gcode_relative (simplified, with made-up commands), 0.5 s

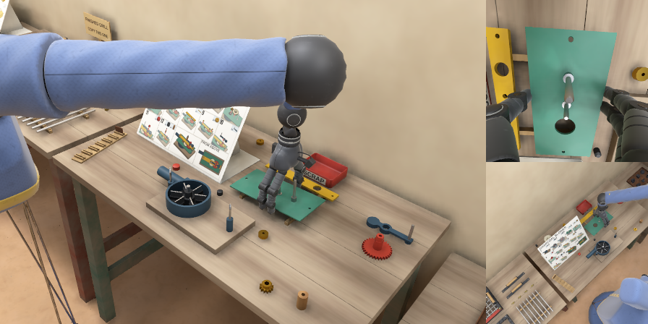R 762 -345 40, -1 0 -100, -99 -14 1, 121, tips 0 -73 177, 15 71 178, -15 71 179. Base. Camera -59 -1086 889, 55 62 -56, 76 -65 4

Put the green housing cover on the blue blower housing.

G91 G1 X-1.7 Y-0.3 Z26.7 A0.7 B-0.6 C0.0 S106.9
